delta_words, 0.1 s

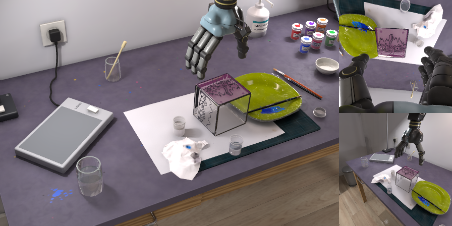R 165 773 1171, 0 100 -1, -85 0 -52, 143, tips 0 -84 176, 30 82 178, 0 82 178, -30 82 178. Camera 1000, 2 64 77, 100 -3 0

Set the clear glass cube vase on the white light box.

R right 6 down 30 away 9 tipaway 1 open 1t500500500i500500500m500500500r500500500
